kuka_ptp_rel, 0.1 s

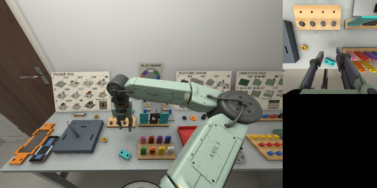R joints 55 108 -73 130 -66 91 78, 557 85 123, 0 0 -100, 0 -100 0, 38. Torso joints 612. Base. Head 0 36. Camera 244 0 558, 81 0 -59, 0 -100 0

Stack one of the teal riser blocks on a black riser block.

PTP_REL {A1 0.02, A2 0.02, A3 0.05, A4 0.03, A5 0.02, A6 0.00, A7 0.03}
SET_base({forward -23.9, left 0.0, turn_left 0.00})
